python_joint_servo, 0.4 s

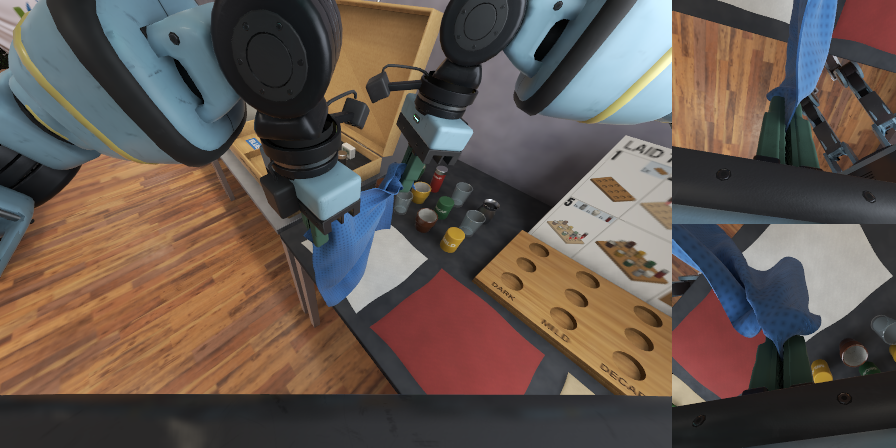R joints 131 33 -88 98 109 -91 -32, 491 -115 1082, -2 15 -99, 99 14 0, 3. L joints 124 19 -74 113 103 -102 46, 378 25 1082, 3 -4 -100, -78 -63 0, 2. Torso joints 419. Base. Head 0 49. Camera 186 0 1323, 66 0 -75, 0 -100 0
right.servo_j([2.294, 0.581, -1.538, 1.704, 1.908, -1.592, -0.558])
right.gripper.move(0.003)
left.servo_j([2.171, 0.325, -1.295, 1.966, 1.805, -1.776, 0.796])
left.gripper.move(0.002)
torso.move(0.419)
base.move(0.000, 0.000, 0.000)
head.move(0.002, 0.851)

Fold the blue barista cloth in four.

right.servo_j([2.290, 0.578, -1.535, 1.689, 1.906, -1.608, -0.611])
right.gripper.move(0.006)
left.servo_j([2.171, 0.325, -1.295, 1.966, 1.805, -1.776, 0.797])
left.gripper.move(0.000)
